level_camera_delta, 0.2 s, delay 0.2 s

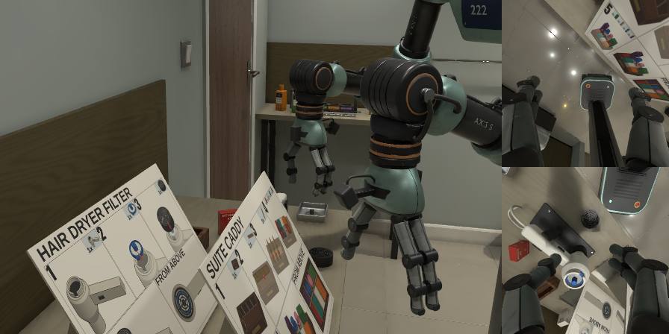R 128 382 1150, 0 100 0, 60 0 -80, 71, tips 0 -45 145, 12 43 147, -12 43 146. L 175 329 630, 0 100 0, -45 0 89, 126, tips 0 75 145, 12 -74 147, -12 -74 147. Base. Camera 581, 0 29 96, 100 -2 0

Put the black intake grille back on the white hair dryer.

R535533511500411500504t500498500i500502500m500502500 L500500500500500500500 B500500500
